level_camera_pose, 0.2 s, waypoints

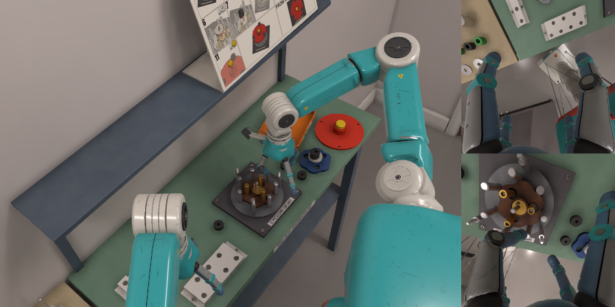R 75 985 769, 0 100 0, 92 0 38, 47, tips 0 -30 123, 95 0 109, 0 30 123, -91 0 113. L -131 778 358, 0 100 0, 27 0 96, 126, tips 0 73 123, 73 0 123, 0 -73 123, -73 0 123. Camera 1100, -4 77 64, 100 5 0
R519746442500600500592500538047t500500500i500500500m500500500r500500500 L467694340500600500527500596126t500500500i500500500m500500500r500500500

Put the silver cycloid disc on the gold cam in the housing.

R510748439500600499585500552047r497500497
